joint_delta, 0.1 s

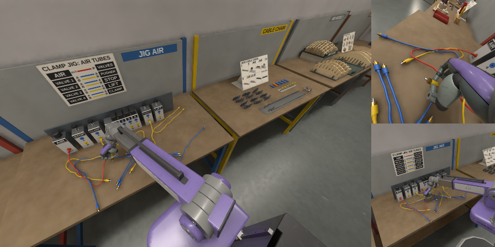R joints -9 82 137 29 -76 -60, 636 192 59, -23 -8 -97, 37 91 -16, 0, tips 16 36 104, 19 58 103, 7 32 70, -8 29 64, -17 31 56. Torso joints 708. Base. Camera 17 119 838, 51 -45 -73, -66 -75 0

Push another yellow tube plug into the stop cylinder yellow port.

R501502477481556630500t503515490i504485490m500500501r500500498l501500501 B500500500
